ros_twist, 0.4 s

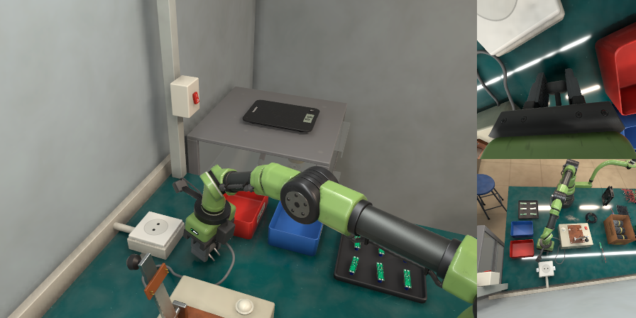R 439 -190 23, 17 -5 -98, -28 -96 0, 31. Camera 191 338 602, 28 -80 -53, -94 -34 2

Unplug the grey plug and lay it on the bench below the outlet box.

twist: {linear: {x: 0.001, y: 0.000, z: -0.010}, angular: {x: 0.00, y: 0.00, z: 0.00}}
gripper: {position: 0.000}
